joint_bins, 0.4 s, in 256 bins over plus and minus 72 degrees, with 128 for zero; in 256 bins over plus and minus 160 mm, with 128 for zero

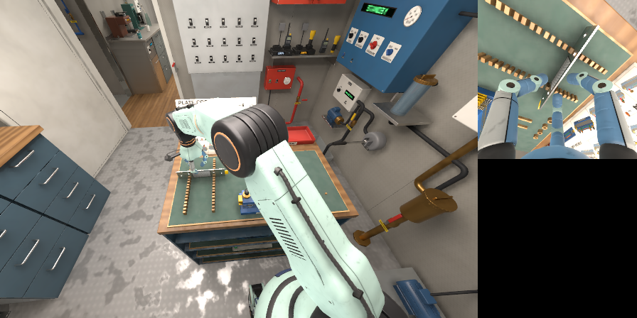R joints -35 46 69 -3 62 37, 511 360 115, 0 -1 -100, 100 0 0, 36, tips 0 -26 147, 23 13 147, -23 13 147. Torso joints 321. Base. Head -5 49. Camera 47 205 680, 66 -5 -75, -8 -100 0

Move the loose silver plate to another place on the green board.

128 130 127 128 128 128 64 128 128 128 128 128 128 128 128 128 128 128 128 128 128 128
